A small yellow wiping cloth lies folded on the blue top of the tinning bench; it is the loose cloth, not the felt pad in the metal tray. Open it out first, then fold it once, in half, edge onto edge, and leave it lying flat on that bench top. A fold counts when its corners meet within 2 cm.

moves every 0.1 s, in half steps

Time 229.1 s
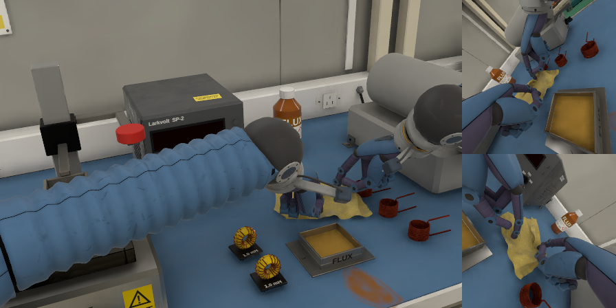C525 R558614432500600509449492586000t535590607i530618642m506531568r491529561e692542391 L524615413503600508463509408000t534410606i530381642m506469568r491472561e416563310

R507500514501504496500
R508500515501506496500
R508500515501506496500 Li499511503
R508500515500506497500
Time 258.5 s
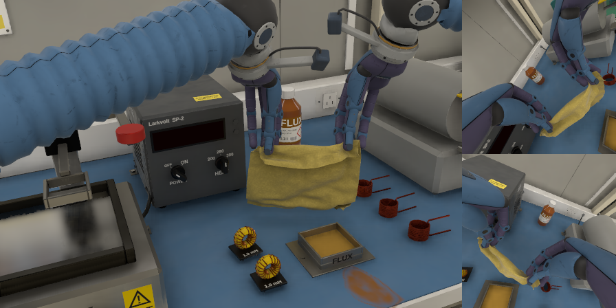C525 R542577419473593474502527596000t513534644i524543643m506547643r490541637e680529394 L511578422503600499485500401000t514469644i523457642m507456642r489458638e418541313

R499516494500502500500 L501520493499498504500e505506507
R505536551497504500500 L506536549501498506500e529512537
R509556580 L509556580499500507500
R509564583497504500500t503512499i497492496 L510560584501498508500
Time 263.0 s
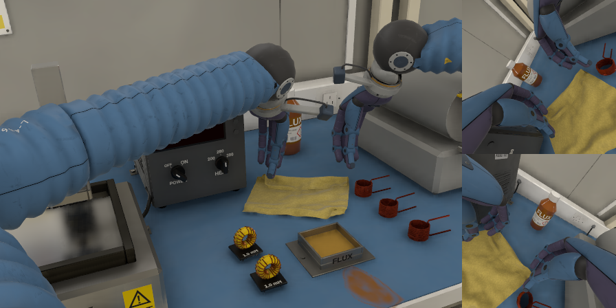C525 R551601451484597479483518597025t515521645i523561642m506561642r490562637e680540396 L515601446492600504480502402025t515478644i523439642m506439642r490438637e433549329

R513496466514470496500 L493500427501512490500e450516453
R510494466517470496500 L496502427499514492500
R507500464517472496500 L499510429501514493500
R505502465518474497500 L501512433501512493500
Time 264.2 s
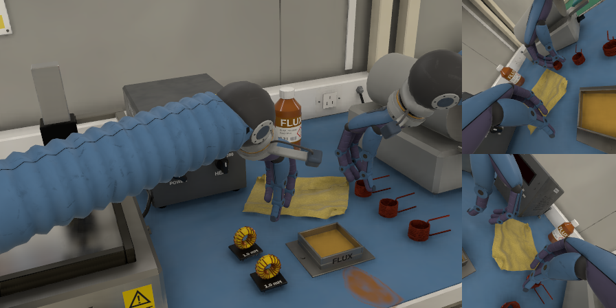C525 R554604437496600505442493581025t515521645i523561642m506561642r490562637e692542391 L515605419502600505463506407025t515478644i523439642m506439642r490438637e415555310

L500496497
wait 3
R500494497
R500494497503500500500
hold
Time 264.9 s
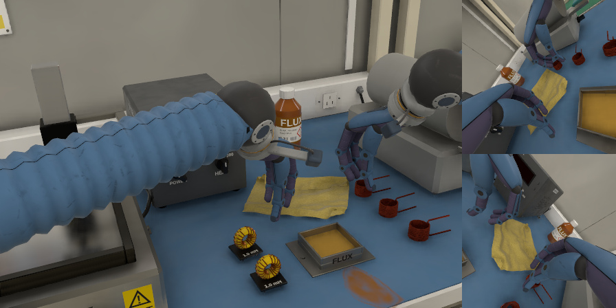C525 R554603437496600506442493581025t515521645i523561642m506561642r490562637e692542391 L515605419502600505463506407025t515478644i523439642m506439642r490438637e415555310

R498498499500500500500
Lt505497500i501495502m500499501
Lt535481497i502474504m500486505r499494503
Lt558456481i504439496m500446507r498468506
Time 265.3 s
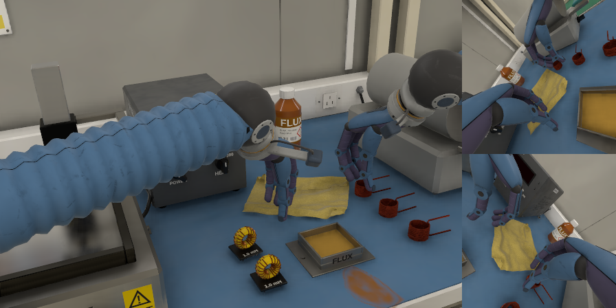C525 R554604437496600505442493582025t515521645i523561642m506561642r490562637e692542391 L515605419502600505463506407027t538468644i525421646m506429646r489434639e415555310

Lt554434461i503416473m499410489r495429496
Lt519428448i501439473m498413473r493415476
R500496497 Lt493447458i499469480m498452475r495438471
Lt484472478i500488489m499484486r497472479
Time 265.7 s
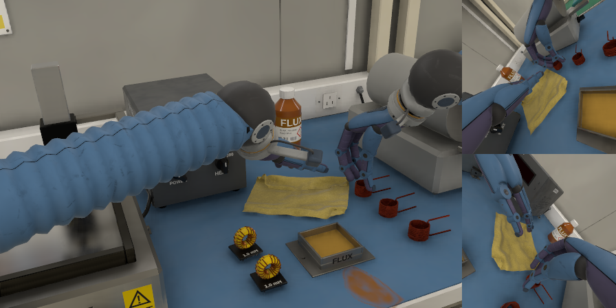C525 R554603437496600505442493582025t515521645i523561642m506561642r490562637e692542391 L515605419502600505463506407035t575391591i526347620m504335626r483347622e415555310

Lt490492496i501496496m500499498
Lt495503507i502507507m500525516r500511509
Lt492513515i503521517m501596520r504569528
Lt482520518i503527520m501631472r508622495
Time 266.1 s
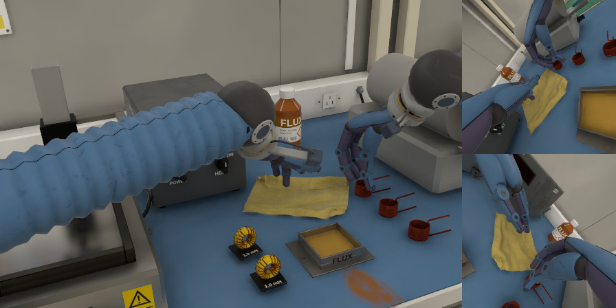C525 R554603437496600505442493582025t515521645i523561642m506561642r490562637e692542391 L515605419502600505463506407000t561391597i529358628m505402648r485386640e415555310

Lt474520515i501527516m501599427r508611441
Lt480513507i500517509r504558425
Lt488506500i500510505
Lt496505501i500504502m500500491r501499487
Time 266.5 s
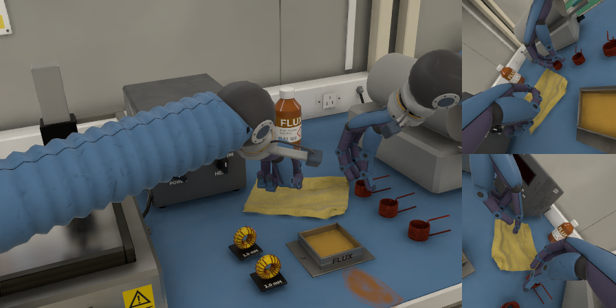C525 R554603437496600505442493582025t515521645i523561642m506561642r490562637e692542391 L515605419502600505463506407000t537407606i530379641m505471573r491473568e415555310

Lt498504502m500499495r500498493
Rt505503500i501505502m500501500 Lt499502501
Rt535519497i503527503m500517506r500506503 Lr500499497
Rt557544481i504559497m500551508r498532507 Li500501500
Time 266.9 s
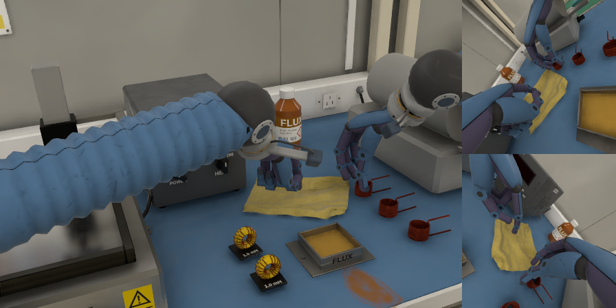C525 R554603437496600505442493582028t538532644i525579645m506572647r489566639e692542391 L515605419502600505463506407000t535410607i530381642m505470568r491471561e415555310

Rt554566461i503585473m499590489r495571496
Rt519573448i501567469m498586472r493585476
Rt494553459i500535475m498550474r494562470
Rt487526478i500511489m499517486r497528479
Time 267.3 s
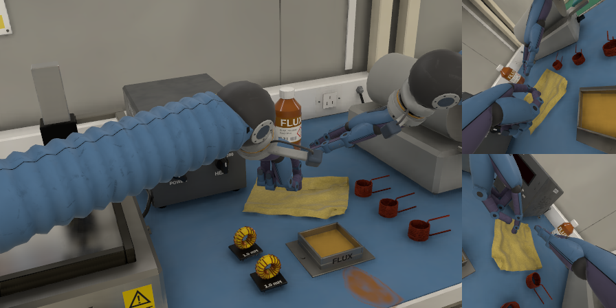C525 R554603437496600505442493582034t572613588i527657615m504666624r482657618e692542391 L515605419502600505463506407000t535410607i530382642m505470568r491471561e415555310

Rt493506496i500501498m500501499
Rt495496507i501491509m500473517r501489509
Rt490487516i503481517m501402519r504431528
Rt480481518i502466524m501369470r508377495
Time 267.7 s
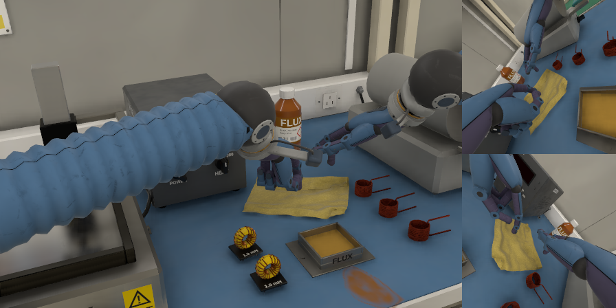C525 R554603437496600505442493582000t562608598i529645627m505597648r485614640e692542391 L515605419502600505463506407000t535410607i530382642m505470568r491471561e415555310

Rt472482514i502474517m501402426r508388441
Rt480486509i501484509m501464430r504442425
Rt489494501i500491504
Rt496496501m500502491
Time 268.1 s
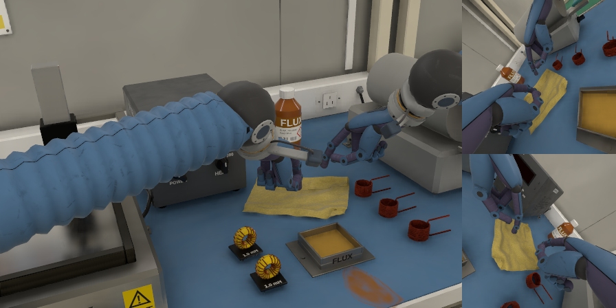C525 R554603437496600505442493582000t537591608i530620641m506530570r491527567e692542391 L515605419502600505463506407000t535410607i530382642m505470568r491471561e415555310

Rt497498500r500502493
R491500498500494500500t498499500 L500506497
R476510498500482500500t499500499r500501497 L499524494
R463518498500472500500e474504512 L499538494
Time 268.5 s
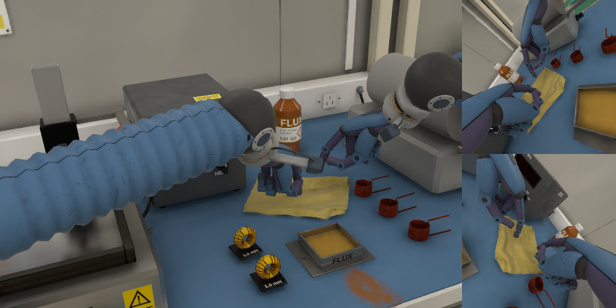C525 R552605437495600505438493578000t535590608i530618642m505531568r491529561e691542391 L515608419502600505463506407000t535410607i530382642m505470568r491471561e415557309

R459522497500468500500t500500499 L499538494
R464524496500474500500 L501530496
R478530495500484500500 L500520497
R490528497502492501500 L500510497
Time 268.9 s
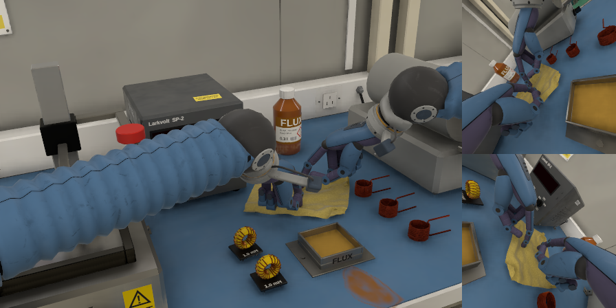C525 R545612436495600504424493565000t535590607i530618642m505531568r491528561e686544394 L515615419503600506463507407000t535410607i530380641m505470568r491471561e415561309

R497524497
R500514503
R501502511 Li500503502
R503498515500502500500
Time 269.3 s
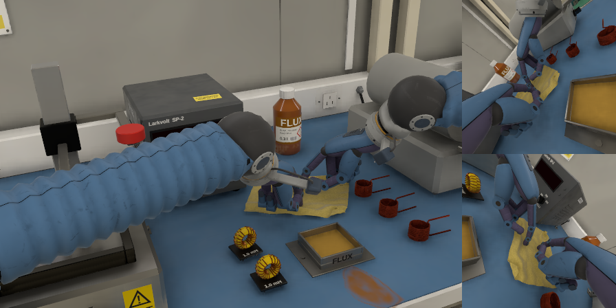C525 R545615438494600505424492564000t535590607i530618642m505531568r491528561e686546394 L515615419503600507463508407000t535410607i530378640m505470568r491471561e414561308

R503498515 Li499504502
R503498515498504499500i499500500 Li499507503
R503498518
R503498518i498500500 Li499509504
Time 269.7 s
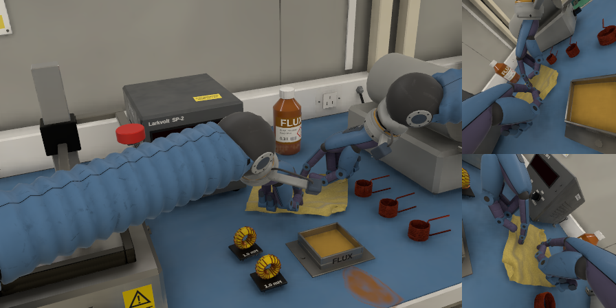C525 R545614442494600504425493565000t535590607i530618642m505531568r491528561e685546394 L515615419503600507463508407000t535410607i530377640m505470568r491471561e414561309

R504500517501502498500
R503498515501504498500
R503498518 Li499510504
R502498517 Li499511504
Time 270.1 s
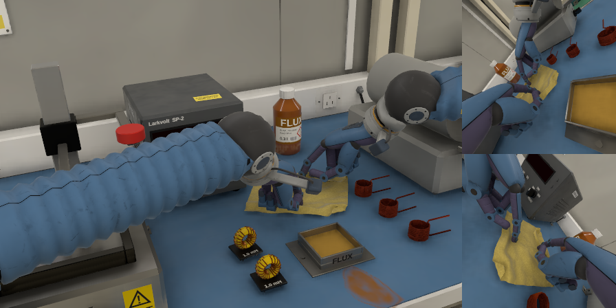C525 R546614445494600505426493566000t535590607i529618642m505531568r491528561e685547394 L515615418503600507463508407000t535410607i530379641m505470568r491471561e414561309

R503500518498504499500 Li499511503
R503502521i501500500
R505502522500504500500
R508504522
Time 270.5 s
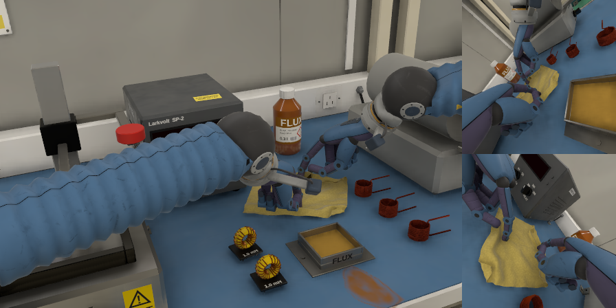C525 R546613449494600505427493568000t535590607i530618642m505531568r491528561e684547395 L515615418503600507463508407000t535410607i530382642m505470568r491471561e415562309

R509506523
R509508526498504499500
R511510525
R509512523
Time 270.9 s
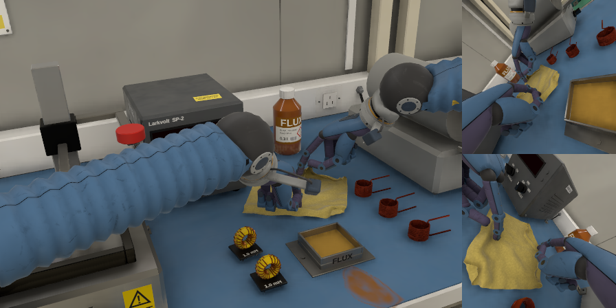C525 R546613452495600505428493569000t535590607i530618642m505531568r491528561e682547395 L515615418503600507463508407000t535410607i530383642m505470568r491471561e415562309

R511512525500504500500e496498502 L502508501
R502502504500500500500e500500500 L502502504500500500500i499506502
Li499506502
L502500501
